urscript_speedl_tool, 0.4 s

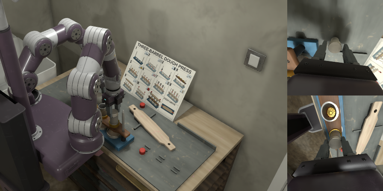R -102 1041 1091, 0 100 0, 68 0 73, 40. L -203 1162 1352, 0 100 0, 74 0 67, 52. Base. Camera 1226, 3 65 76, 100 -4 0

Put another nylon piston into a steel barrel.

speedl(in_tool([-0.002, 0.000, 0.002, 0.00, 0.00, 0.00]), a=5) # right
rq_move(107) # right
speedl(in_tool([-0.002, 0.000, 0.000, 0.00, 0.00, 0.00]), a=5) # left
rq_move(155) # left
set_base([0.000, 0.000, 0.000])
